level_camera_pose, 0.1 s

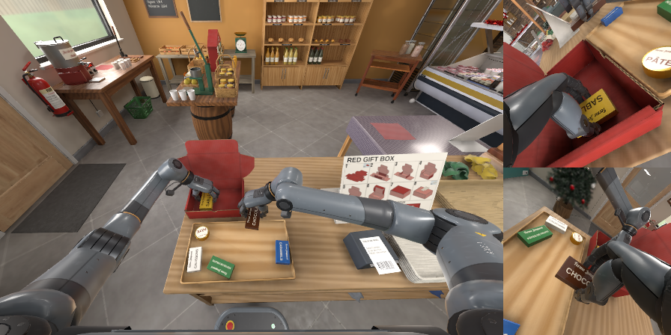R 5 583 318, -2 100 0, -99 -2 14, 44, tips 17 13 123, 26 75 125, 6 74 124, -14 42 56. L -211 673 446, 0 100 0, -100 0 -4, 53, tips 17 -10 124, 27 -80 125, 6 -80 124, -14 -43 56. Base. Head 0 46. Camera 1521, 0 72 70, 100 0 0
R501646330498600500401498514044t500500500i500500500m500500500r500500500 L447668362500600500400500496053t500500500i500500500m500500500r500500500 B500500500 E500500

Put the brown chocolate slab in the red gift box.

R501646329498600500401498514030t502522496i499489498m500488497r500500501 L447665361500600500400500496057t500501500i500497500m500497500
